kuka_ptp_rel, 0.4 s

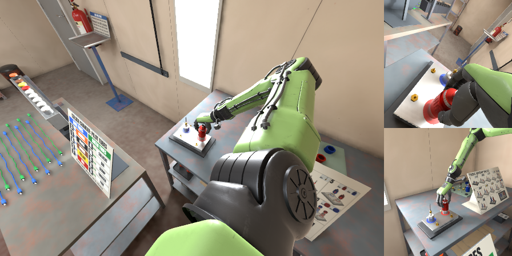R joints -53 92 91 2 89, 373 -509 940, 0 1 -100, 100 8 0, 37, tips 14 20 124, 24 72 125, 7 72 125, -10 40 61. Torso joints 834. Base. Head -52 50. Camera 97 -61 1585, 39 -51 -77, -79 -61 0

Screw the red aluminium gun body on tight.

PTP_REL {A1 -0.50, A2 0.28, A3 4.50, A4 -11.49, A5 9.60}
GRIP(21.9)
SET_ring({ring_x 0.0, ring_y 1.0, ring_z -2.3})
